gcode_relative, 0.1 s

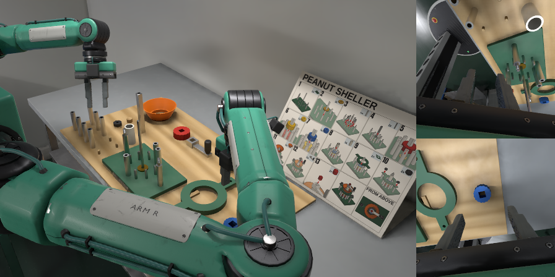R 483 -381 150, 0 0 -100, -17 -98 0, 70. L 479 142 182, -31 -31 -90, 70 -71 0, 34. Camera -71 -777 723, 63 55 -54, 66 -75 1

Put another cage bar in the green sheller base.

T2 G91 G1 X-3.6 Y13.0 Z-6.8
